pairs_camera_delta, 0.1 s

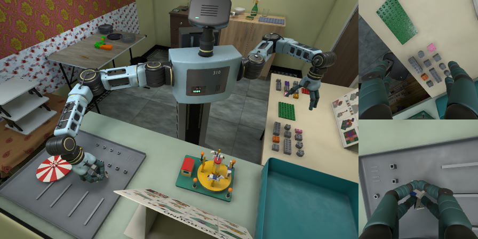R -343 236 799, 28 67 69, -44 73 -52, 0, tips 19 -5 131, 19 6 131, -19 12 130, -19 -12 131. L 635 -103 983, -1 73 68, 54 58 -61, 112, tips 19 66 131, 19 -66 131, -19 -66 131, -19 66 131. Base. Camera 1575, 1 -73 -69

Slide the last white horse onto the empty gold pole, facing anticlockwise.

R: position x=-4 y=-2 z=+3 rotation rx=+17.4 ry=-14.3 rz=+4.3 grip=+1 thumb thumb_x=+0 thumb_y=+13 thumb_z=-6 index index_x=+0 index_y=-20 index_z=-11 middle middle_x=+0 middle_y=-17 middle_z=-9 ring ring_x=+0 ring_y=+18 ring_z=-9 | L: position x=+0 y=+0 z=+0 thumb thumb_x=+0 thumb_y=+0 thumb_z=+0 ring ring_x=+0 ring_y=+0 ring_z=+0 | base forward=+0 left=+0 turn_left=+0.0
